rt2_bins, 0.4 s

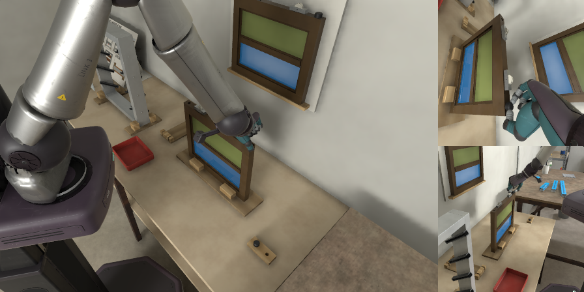R 535 141 279, 43 -2 -90, 13 99 4, 6, tips 18 32 106, 18 60 108, 7 44 66, -10 40 59, -21 40 53. Camera 316 -446 845, 15 72 -68, 98 -20 0

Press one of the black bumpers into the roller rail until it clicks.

0 128 129 132 128 128 128 255 128 128 128 128 128 128 128 128 127 127 129 127 128 128 127
